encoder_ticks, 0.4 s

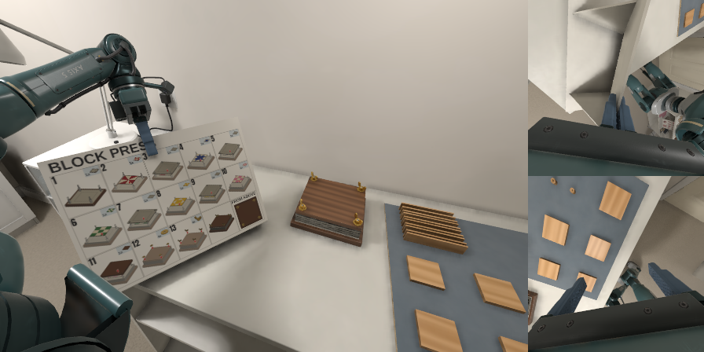R joints 60 66 -47 114 85 -109 87, 400 -330 187, 0 -1 -100, -70 -71 0, 110. L joints 112 74 -101 68 -61 116 -26, 388 484 270, -23 -44 -87, -41 -77 50, 3. Torso joints 363. Base. Head 29 36. Camera 106 42 527, 71 39 -58, 48 -88 0
2735,2802,1512,3346,3017,810,3039,110,3321,2895,893,2826,1355,3370,1757,3,363,0,0,2048,2374,2453

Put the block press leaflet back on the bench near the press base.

2738,2802,1514,3346,3020,806,3039,110,3454,2854,698,2854,1403,3364,1649,0,360,0,0,2048,2373,2453
